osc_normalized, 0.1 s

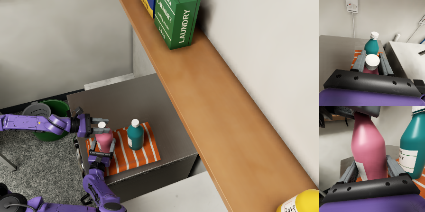R 520 -267 105, 96 29 0, 29 -96 1, 78. L 538 -276 218, 55 -76 -34, -81 -58 0, 37. Camera 56 -666 1235, 55 17 -82, 39 -92 7

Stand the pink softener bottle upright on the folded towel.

[0.000, 0.000, 0.000, 0.000, 0.000, 0.000, -0.40, 0.000, 0.000, 0.000, 0.000, 0.000, 0.000, 1.00]
